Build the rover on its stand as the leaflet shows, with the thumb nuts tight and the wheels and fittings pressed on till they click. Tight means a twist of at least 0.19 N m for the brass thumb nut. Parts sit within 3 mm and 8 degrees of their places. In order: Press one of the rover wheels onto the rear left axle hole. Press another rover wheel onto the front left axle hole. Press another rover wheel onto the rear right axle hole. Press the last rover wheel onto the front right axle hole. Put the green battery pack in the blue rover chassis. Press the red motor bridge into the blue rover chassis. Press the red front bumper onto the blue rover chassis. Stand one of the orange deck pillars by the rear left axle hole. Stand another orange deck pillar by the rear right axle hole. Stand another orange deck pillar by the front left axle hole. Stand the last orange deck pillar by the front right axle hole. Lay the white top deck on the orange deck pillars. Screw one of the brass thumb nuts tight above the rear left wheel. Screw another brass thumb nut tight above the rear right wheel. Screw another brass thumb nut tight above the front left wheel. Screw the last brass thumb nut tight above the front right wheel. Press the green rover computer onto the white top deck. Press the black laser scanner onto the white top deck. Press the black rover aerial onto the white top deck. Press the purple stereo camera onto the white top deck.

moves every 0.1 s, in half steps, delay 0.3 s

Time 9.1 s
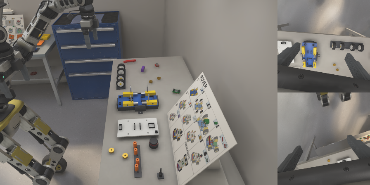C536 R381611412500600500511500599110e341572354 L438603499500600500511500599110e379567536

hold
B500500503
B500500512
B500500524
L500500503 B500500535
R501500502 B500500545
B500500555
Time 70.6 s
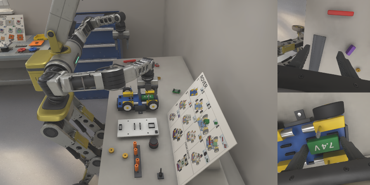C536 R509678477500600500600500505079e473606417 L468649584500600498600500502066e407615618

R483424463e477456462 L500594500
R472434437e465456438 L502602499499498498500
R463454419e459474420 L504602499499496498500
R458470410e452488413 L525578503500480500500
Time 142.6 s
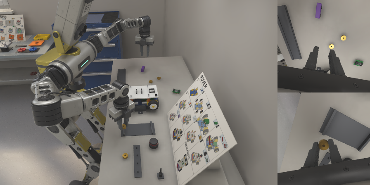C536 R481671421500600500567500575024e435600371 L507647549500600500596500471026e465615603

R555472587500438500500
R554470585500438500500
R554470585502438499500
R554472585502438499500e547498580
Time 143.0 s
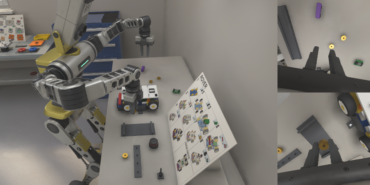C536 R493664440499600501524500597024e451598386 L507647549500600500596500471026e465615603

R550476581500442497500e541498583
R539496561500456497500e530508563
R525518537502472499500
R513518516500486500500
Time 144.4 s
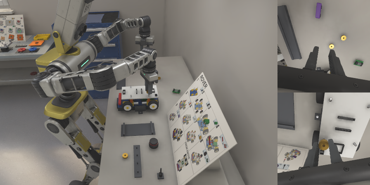C536 R510660467500600500459499591024e465600410 L507647549500600499596500471026e465615603

R500514500
R500514500
hold
hold
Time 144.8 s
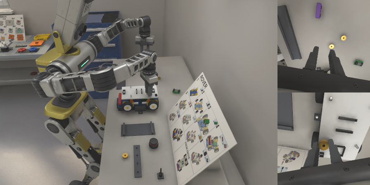C536 R510663467499600500459499591024e466602410 L507647549500600499596500471026e465615603

R500502500500546500500
R498502501500594500500
R498502501500608500500e497482505
R498502501500610500500
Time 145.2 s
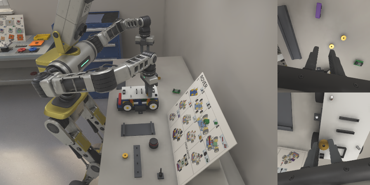C536 R510664467500600500473500596024e466602410 L507647549500600500596500471026e465615603

R498502501500610500500
R498502501501610502500
R498502501501610502500e496482508
R498502501500610500500
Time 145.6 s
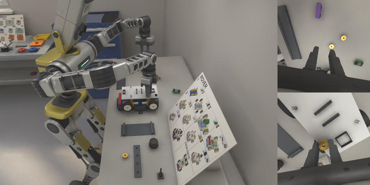C536 R510664467500600500554500584024e465598411 L507647549500600500596500471026e465615603

R498502501500610500500
R498502501501610502500
R500502503501610502500e496480514
R501502502500608503500
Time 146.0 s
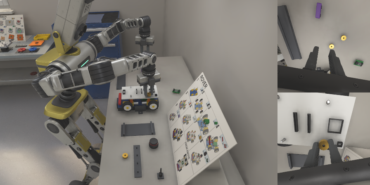C536 R510664467500600500599499515024e464594413 L507647549500600500596500471026e465615603

R500502500500608503500
R500502500500610500500
R500502500500610500500e492474519
R500502500500610500500
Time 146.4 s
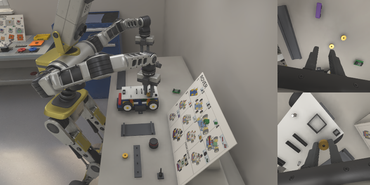C536 R510664467500600500577500437024e463590415 L507647549500600500596500471026e465615603

R500502500500610500500
R500502500501610502500
R500502500501610502500
R500502500498610501500
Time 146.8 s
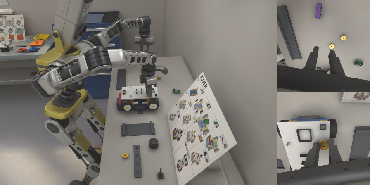C536 R510664467500600501504501400024e461585419 L507647549500600500596500471026e465615603

R500502500498610501500e495488519
R500502500500610500500e499498506
R500502500500610500500e503504497
R500502500501610502500
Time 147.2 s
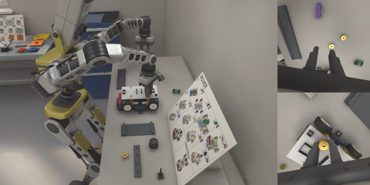C536 R510664467500600501427500431024e459581423 L507647549500600500596500471026e465615603

R500502500501608502500
R500504500498592501510
R500504500498514501508
R501500502500428500500
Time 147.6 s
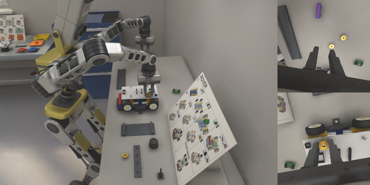C536 R510664467500600501400500508024e458579425 L507647549500600500596500471026e465615603

R500498500500390500500
R500500500500384500500
R500500500500384500500
R502500499502384499500
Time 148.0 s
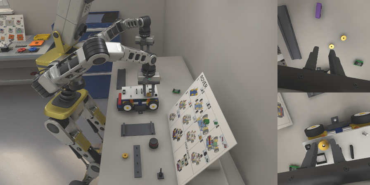C536 R510665467500600501401500488032e459580425 L507647549500600500596500471026e465615603

R500500500502384499500
R500500500500384500500
R500500500499384498500
R500500500502384499500
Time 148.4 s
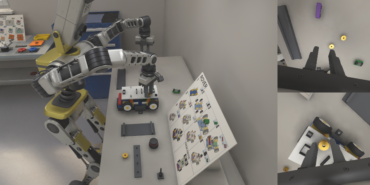C536 R510665467500600501457501410032e462587417 L507647549500600499596500471026e465615603

R500500500500384500500
R500500500500384500500
R500500500500384500500e504516492
R500500500502384499500
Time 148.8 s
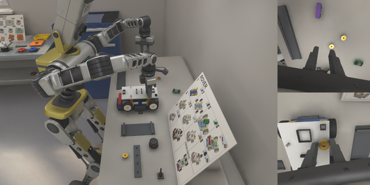C536 R510665467500600500544500410032e464593414 L507647549500600499596500471026e465615603

R501500502502384499500
R500502500500384500500
R500502500500384500500
R500500500500384500500e502512496
